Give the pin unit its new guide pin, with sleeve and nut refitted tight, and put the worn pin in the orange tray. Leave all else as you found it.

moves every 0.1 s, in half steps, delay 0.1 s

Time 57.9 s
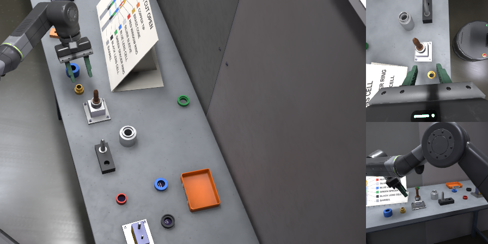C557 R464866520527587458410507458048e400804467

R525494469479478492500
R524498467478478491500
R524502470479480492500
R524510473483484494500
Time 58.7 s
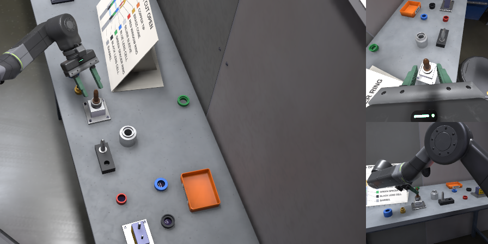C557 R475868508546571446424500435048e401802465

R508510488
R505508490
R503506492
hold
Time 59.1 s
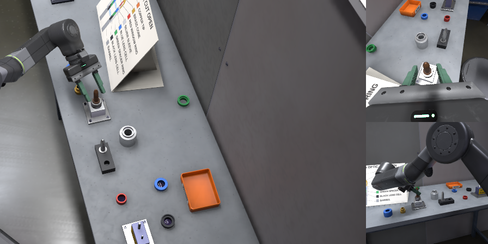C557 R477871506546571447425500434048e402802464

R500500497
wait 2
R499498499500500500460
R499498499500500500460
R497498497501500499460
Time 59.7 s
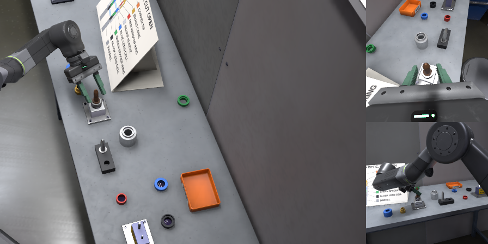C557 R477872505546571446424499434046e402802464

R497498497501500499464
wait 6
R499496499
R499494499
R497492497
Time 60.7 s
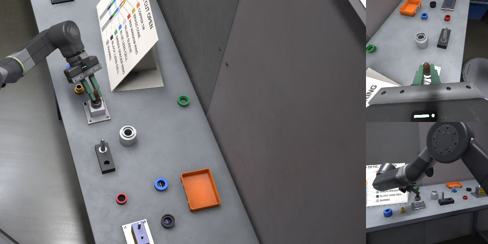C557 R477872505546571447425500434015e402802464

R497490497
R499488499
R499488499
R499486499
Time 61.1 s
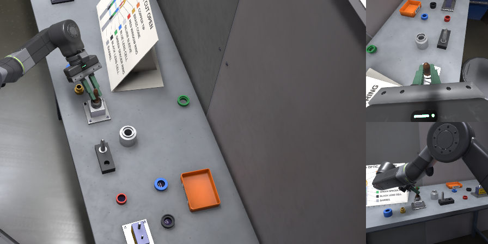C557 R477870505546571447425500434015e402802463

R497486497
R497484497
R499482499
R499482499
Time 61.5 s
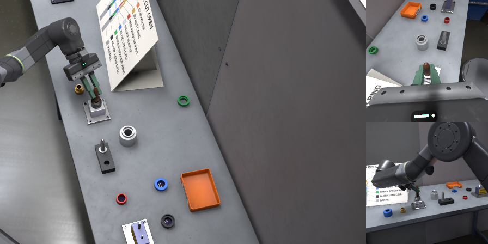C557 R477868505546571447425500434015e401801463

R497484497
R499484496
R500482497
R500482497
